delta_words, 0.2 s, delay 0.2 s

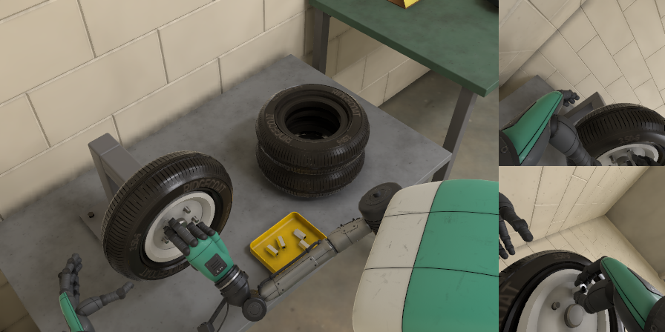R -189 905 652, -65 1 76, -21 -96 -17, 9, tips 15 34 124, 24 57 125, 6 60 125, -10 43 56, -22 42 51. L -329 934 576, 48 1 88, 88 -1 -48, 96, tips 15 21 118, 21 -115 119, 4 -115 120, -13 -116 117, -28 -113 96. Base. Camera 1208, -3 74 67, 100 4 0

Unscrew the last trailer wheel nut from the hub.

R right 2 near 1 tipaway 38 tipright 43 close 9t499513496i499494498m500495498r500500500l501499501 L right 0t500499500i500500500m500501500r500500500l500501500 B500500500
